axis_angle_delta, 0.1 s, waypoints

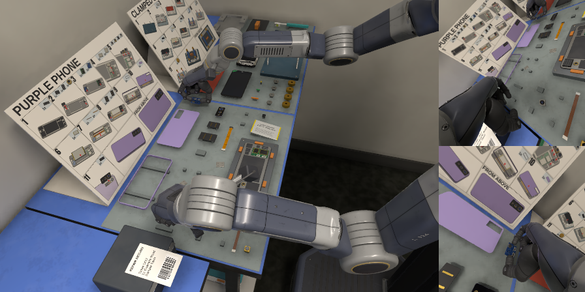R 681 -220 19, 0 0 -100, 100 0 0, 15, tips 17 26 107, 18 66 108, 6 45 64, -10 41 58, -21 41 52. L 530 231 67, 1 0 -100, -84 54 0, 15, tips 17 -26 106, 17 -68 108, 7 -44 74, -10 -40 66, -22 -39 59. Base. Camera 346 537 636, 23 -67 -71, -95 -30 -3

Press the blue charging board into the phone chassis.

right position: -2.1 2.5 2.0; gripper: 0.0; thumb: 0.0 0.4 -0.2; index: 0.1 -0.6 -0.2; middle: 0.0 0.0 0.0; ring: 0.1 0.0 0.0; little: 0.0 0.0 0.0
left position: 0.1 -0.1 0.0; rotation: 0.43 -0.30 -0.85 0.4; gripper: 1.5; thumb: 0.0 0.0 0.0; index: 0.0 0.0 0.0; middle: 0.0 0.0 0.0; ring: 0.0 0.0 0.0; little: 0.0 0.0 0.0
base: 0.0 0.0 0.0
